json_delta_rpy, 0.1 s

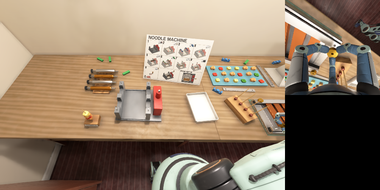R 237 -537 72, 0 0 -100, -5 100 0, 22, tips 0 -18 132, 16 10 132, -17 10 132. Base. Head 0 57. Camera 38 210 696, 54 0 -84, 0 -100 0

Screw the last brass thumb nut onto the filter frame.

{"arm": {"grip": 0.05, "thumb": {"thumb_x": 0.0, "thumb_y": -1.2, "thumb_z": 1.4}, "index": {"index_x": 1.9, "index_y": 0.7, "index_z": 0.6}, "middle": {"middle_x": -1.1, "middle_y": 0.9, "middle_z": 1.0}}}
